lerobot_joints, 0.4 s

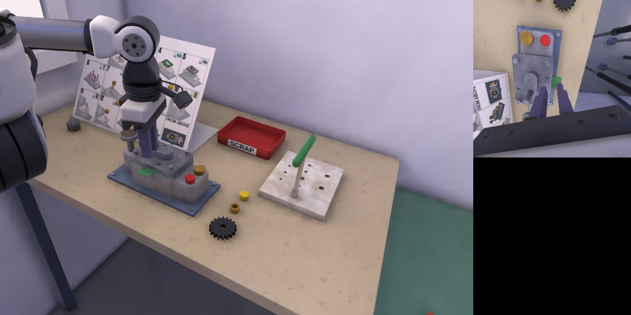R joints -82 94 87 140 86 89 12, 545 62 130, 0 0 -100, -94 -33 0, 19. Torso joints 670. Base. Camera 124 -336 517, 74 34 -58, 46 -88 7
{"j1.pos": -81.6, "j2.pos": 93.5, "j3.pos": 86.8, "j4.pos": 140.2, "j5.pos": 85.5, "j6.pos": 89.4, "j7.pos": 12.1, "grip.pos": 17, "t1.pos": 670.0, "forward.pos": 0.0, "left.pos": 0.0, "turn_left.pos": 0.0}

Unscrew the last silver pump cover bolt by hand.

{"j1.pos": -78.8, "j2.pos": 91.6, "j3.pos": 86.8, "j4.pos": 139.9, "j5.pos": 86.7, "j6.pos": 90.7, "j7.pos": 56.4, "grip.pos": 17, "t1.pos": 670.5, "forward.pos": 0.0, "left.pos": 0.0, "turn_left.pos": 0.0}
